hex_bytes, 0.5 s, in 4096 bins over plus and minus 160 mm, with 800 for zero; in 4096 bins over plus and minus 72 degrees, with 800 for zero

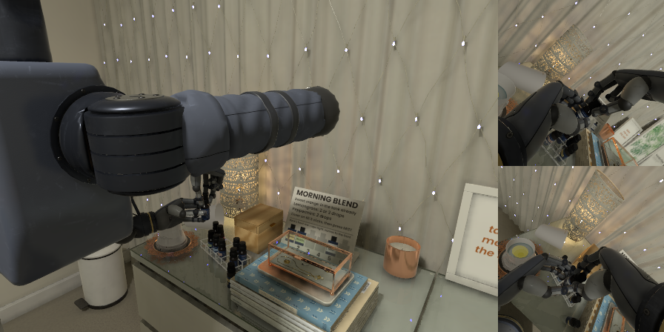R -127 339 808, -1 100 0, 40 0 92, 13, tips 16 31 124, 23 60 125, 5 59 124, -10 43 56, -22 42 51. L -131 370 811, 99 -2 -15, -15 7 -99, 19, tips 15 -28 125, 21 -62 126, 4 -61 124, -12 -60 121, -28 -58 109. Base. Camera 545, 0 28 96, 100 1 0

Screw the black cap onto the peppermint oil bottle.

80480980A8057FFE3EFF2800800800800800800800800800800800800800800800800800800800800800F4E80C7F67F4800800800800800800800800800800800800800800800
